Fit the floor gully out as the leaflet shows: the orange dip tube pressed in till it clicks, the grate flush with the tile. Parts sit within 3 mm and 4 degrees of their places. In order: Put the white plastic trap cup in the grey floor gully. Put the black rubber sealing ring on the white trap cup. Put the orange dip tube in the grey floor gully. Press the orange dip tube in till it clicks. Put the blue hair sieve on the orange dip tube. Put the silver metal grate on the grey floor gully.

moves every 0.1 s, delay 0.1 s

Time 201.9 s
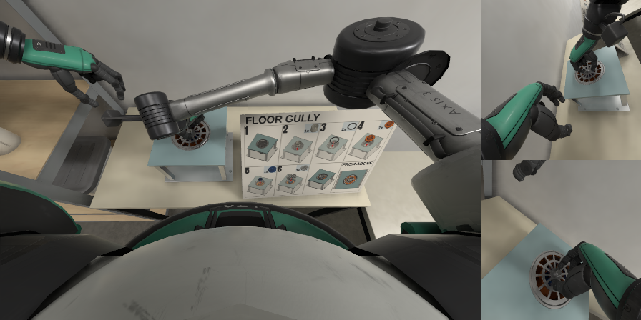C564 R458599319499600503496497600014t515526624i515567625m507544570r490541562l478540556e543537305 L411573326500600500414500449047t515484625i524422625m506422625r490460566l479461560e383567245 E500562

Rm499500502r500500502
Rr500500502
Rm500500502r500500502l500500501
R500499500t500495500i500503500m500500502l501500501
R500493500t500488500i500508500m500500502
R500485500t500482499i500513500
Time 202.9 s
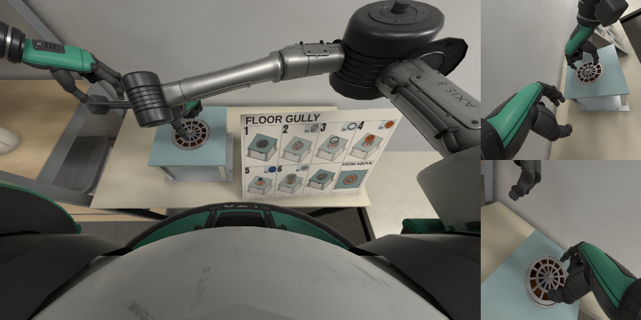C564 R458589320498600503495497600047t515504624i515588626m506544574r490541566l479539560e544533305 L411573326500600500414500449047t515484625i524422625m506422625r490460566l479461560e383567245 E500562

R507474512500491500500t500486498i500514498
R509478516500488500500
R511480519500486500500t500496499
R513481520500484500500
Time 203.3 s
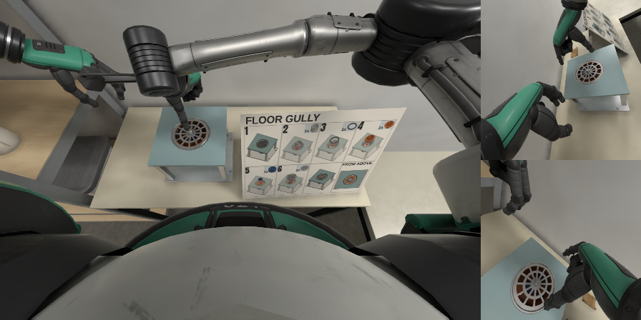C564 R461579325498600503482497598070t515488623i515605624m506544574r490541566l479539560e550527306 L411573326500600500414500449047t515484625i524422625m506422625r490460566l479461560e383567245 E500562

R513481521500484500500e529496498
R513482521500484500500
R513482521500484500500
R513482521500484500500
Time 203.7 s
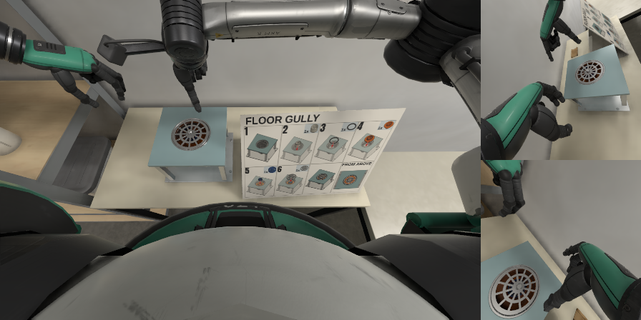C564 R466572333498600503460497592071t515488623i515605624m506544574r490541566l479539560e561525306 L411573326500600500414500449047t515484625i524422625m506422625r490460566l479461560e383567245 E500562

R513480520500484501500
R512480520500484501500
R513480520500484500500
R513481521500484500500
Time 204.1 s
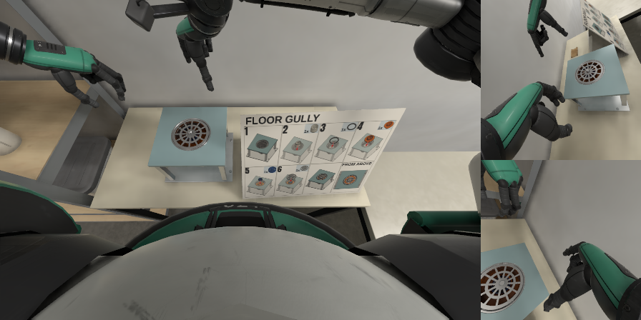C564 R471565341497600502441496581071t515488623i515605624m506544574r490541566l479539560e570523304 L411573326500600500414500449047t515484625i524422625m506422625r490460566l479461560e383567245 E500562

R512482520500485500500
R511485518500486501500
R509488514500489500500
R506492510500493500500
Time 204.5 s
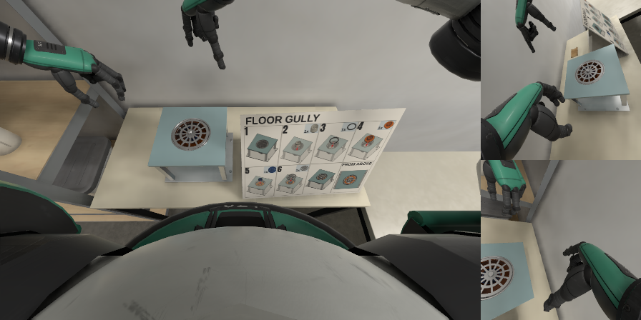C564 R475558349496600501426496567071t515488623i515605624m506544574r490541566l479539560e574523303 L411573326500600500414500449047t515484625i524422625m506422625r490460566l479461560e383567245 E500562

R503495505500496500500
hold
hold
hold
